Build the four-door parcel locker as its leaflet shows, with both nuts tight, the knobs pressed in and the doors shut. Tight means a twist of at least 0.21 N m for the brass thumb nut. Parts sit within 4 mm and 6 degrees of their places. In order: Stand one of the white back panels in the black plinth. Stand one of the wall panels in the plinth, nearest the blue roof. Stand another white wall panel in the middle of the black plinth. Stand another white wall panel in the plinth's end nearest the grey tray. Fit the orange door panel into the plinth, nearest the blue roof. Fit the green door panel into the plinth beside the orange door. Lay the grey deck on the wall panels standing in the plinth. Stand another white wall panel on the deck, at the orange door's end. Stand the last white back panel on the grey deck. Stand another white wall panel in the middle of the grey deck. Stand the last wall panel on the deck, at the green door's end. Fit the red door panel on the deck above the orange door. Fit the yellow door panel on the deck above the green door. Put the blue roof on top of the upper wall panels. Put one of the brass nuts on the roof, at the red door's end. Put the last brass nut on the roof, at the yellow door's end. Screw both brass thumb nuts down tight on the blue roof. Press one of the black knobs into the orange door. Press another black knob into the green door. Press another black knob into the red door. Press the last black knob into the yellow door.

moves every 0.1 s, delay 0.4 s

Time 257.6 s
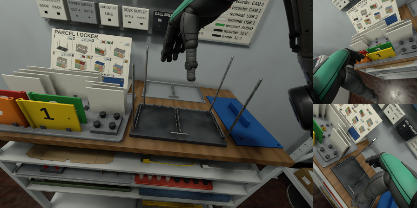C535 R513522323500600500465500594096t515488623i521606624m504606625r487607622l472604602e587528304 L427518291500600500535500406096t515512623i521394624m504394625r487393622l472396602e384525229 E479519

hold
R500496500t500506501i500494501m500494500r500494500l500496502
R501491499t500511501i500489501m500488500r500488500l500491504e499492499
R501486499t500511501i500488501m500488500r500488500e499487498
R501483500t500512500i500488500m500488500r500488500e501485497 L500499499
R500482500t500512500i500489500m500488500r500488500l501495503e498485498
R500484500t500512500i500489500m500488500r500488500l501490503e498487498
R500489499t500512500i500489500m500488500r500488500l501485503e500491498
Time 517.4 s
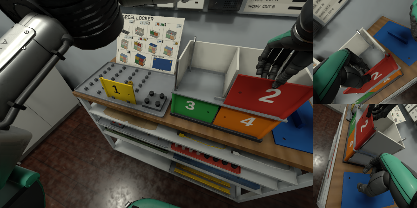C548 R621570296500600500430500572016t515525625i515569625m506543574r490540566l479539559e624533201 L574555317502600495448496415001t515463625i521446626m505448624r487450621l472449609e474508305 E515540

Lt500501500i500499500m500499500r500499500l500499500
Lt500501500i500498500m500498500r500498500l500498500
Lt500501500i500498500m500497500r500497500l500497500
Lt500502500i500497500m500497500r500496500l500496500
Lt499507500i500491500m500491501r500489500l500490500
Lt499508499i500490499m500490501l500486500
Lm500491501r500491500
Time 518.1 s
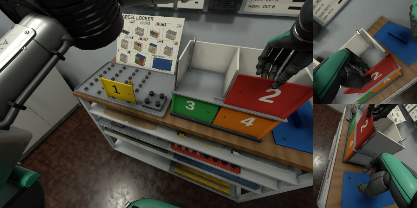C548 R621570296500600500430500572016t515525625i515569625m506543574r490540566l479539559e624533201 L574555317502600495448496415005t516465625i522445626m504447624r487449621l472449609e474508305 E515540

Lt500503500r500493500l500492500
hold
hold
Lt500499500
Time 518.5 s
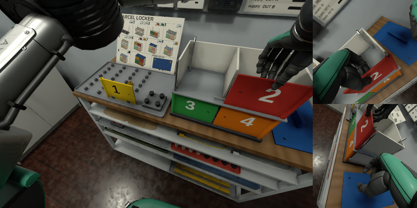C548 R621570296500600500430500572016t515525625i515569625m506543574r490540566l479539559e624533201 L574555317502600495448496415018t515471625i522437626m504438624r487440621l472439609e474508305 E515540

hold
hold
hold
L500497500
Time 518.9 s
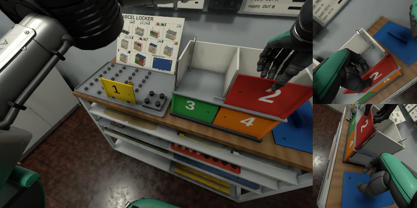C548 R621570296500600500430500572016t515525625i515569625m506543574r490540566l479539559e624533201 L574555317502600495448496415025t515473625i522433625m504434625r487433621l472431609e474508305 E515540

L500492500
L499483500
L499475499
L499471499
L500473500
L500480500
L500490500
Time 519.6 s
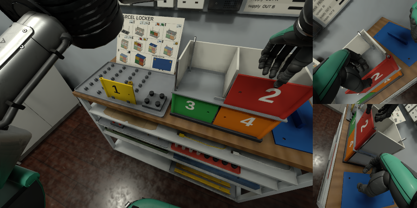C548 R621570296500600500430500572016t515525625i515569625m506543574r490540566l479539559e624534201 L574552317502600495448496415025t515473625i522433625m504434625r487433621l472431609e474507304 E515540

hold
hold
L491500505
L481501509e480499508
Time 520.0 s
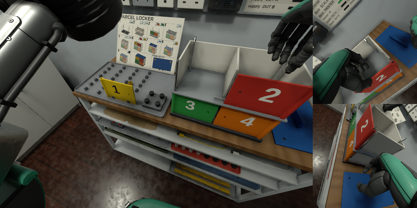C548 R621570296500600500430500572016t515525625i515569625m506543574r490540566l479539559e624534201 L574541317502600495448496415024t515473625i522433625m504434625r487433621l472431609e475504303 E515540

L469502513e469497511
L461503515
L453502518
L448502519501499501500
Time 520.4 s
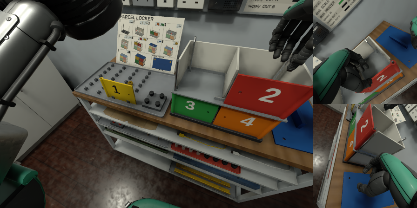C548 R621570296500600500430500572016t515525625i515569625m506543574r490540566l479539559e624533201 L572541317502600495448496415024t515473625i522433625m504434625r487433621l472431609e473504303 E515540

L446501520e450504507
L447503520e448505503
L447504521e449507500
L447505522
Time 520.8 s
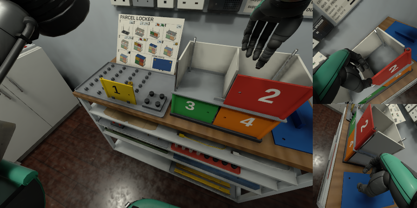C548 R621570297500600500430500572016t515525625i515569625m506543574r490540566l479539559e624534201 L558542324502600495448497415024t515473625i522433625m504434625r487433621l472431609e459504308 E515540

L447504522501499501500
L447505522
L447504521e454513488
L447504521e457512485
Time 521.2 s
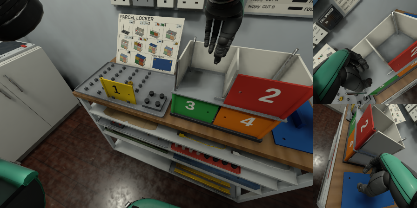C548 R621570296500600500430500571016t515525625i515569625m506543574r490540566l479539559e624534201 L536543332502600496449498414024t515473625i522433625m504434625r487433621l472431609e437506310 E515540

L448504521500499501500e460511483
L448504522e463513482
L447503522e465513480
L445504521501500501500e467515479
